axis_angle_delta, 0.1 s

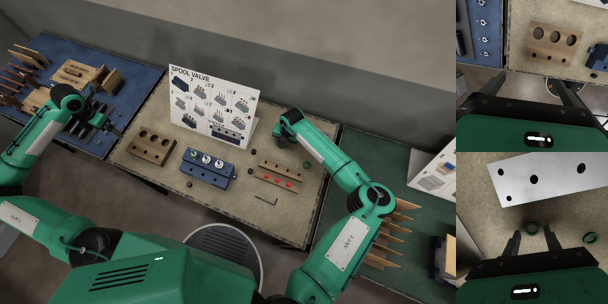R 679 -164 29, 0 0 -100, -10 -99 0, 50. L 435 519 231, 0 0 -100, -10 -100 0, 110. Base. Camera 209 -113 942, 36 18 -92, 31 -95 -7

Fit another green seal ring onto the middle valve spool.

right position: 0.0 0.0 -1.1
left position: 0.0 0.0 0.0
base: 0.0 0.0 0.0
